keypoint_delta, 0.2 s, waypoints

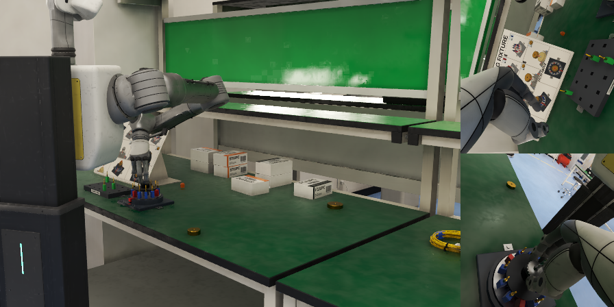R -310 426 1842, 4 100 0, -1 0 -100, 22, tips 15 31 134, 26 69 135, 7 70 135, -11 46 60. L -608 335 2042, -13 86 49, -91 9 -40, 10, tips 15 -32 134, 17 -70 135, 7 -47 80, -11 -44 71. Base. Camera 515, 0 18 98, 100 0 0

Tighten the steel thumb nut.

R502501501507499481486500516t499508498i498496498m500494498r500500500 L500500500505499502497500498t500500500i500500500m500500500r500500500 B500500500
